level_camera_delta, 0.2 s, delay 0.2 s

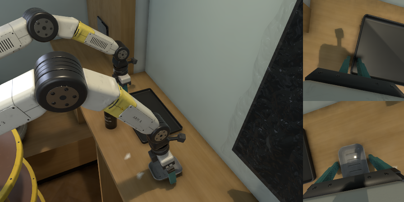R 115 831 579, 24 97 11, 41 0 -91, 110. L -85 830 1015, 8 100 4, 47 0 -88, 26. Camera 849, 5 65 76, 100 -7 0

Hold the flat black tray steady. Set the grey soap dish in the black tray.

R500500500500500500496 L500500500500500500496
